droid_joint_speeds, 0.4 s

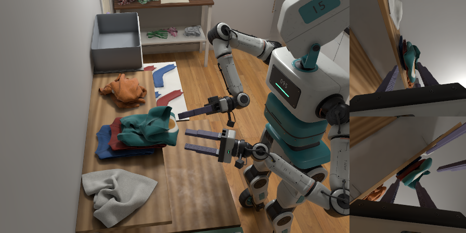R joints 118 7 -127 118 -164 94 -6, 577 -17 1166, 100 5 0, -3 72 69, 54. L joints 45 52 -49 120 9 -27 146, 602 110 1159, 85 -53 0, 0 0 100, 64. Torso joints 399. Base. Camera 910 889 2006, -23 -71 -66, -95 31 0

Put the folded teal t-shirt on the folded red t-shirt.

[0.00, 0.00, 0.01, -0.03, 0.01, -0.03, 0.69, 0.58, 0.02, -0.01, -0.01, -0.02, 0.01, 0.00, -0.01, 0.50, -0.002, 0.000, 0.000, 0.000]
